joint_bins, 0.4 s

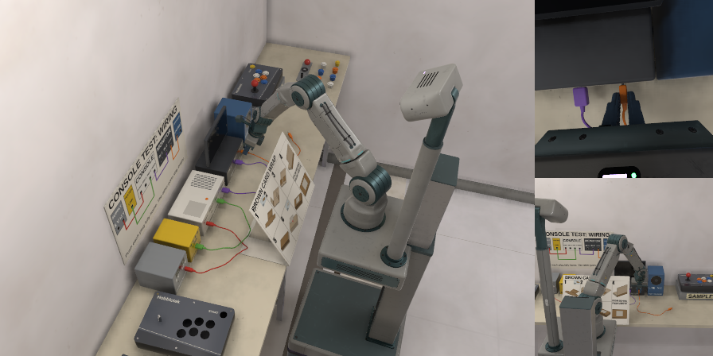R joints 22 46 -7 98 40 24 -65, 617 -246 56, 35 2 -94, 6 -100 0, 11. Torso joints 595. Base. Camera 28 1195 1505, 22 -66 -72, -94 -33 1

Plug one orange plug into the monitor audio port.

126 129 127 125 127 129 130 12 128 128 128 128
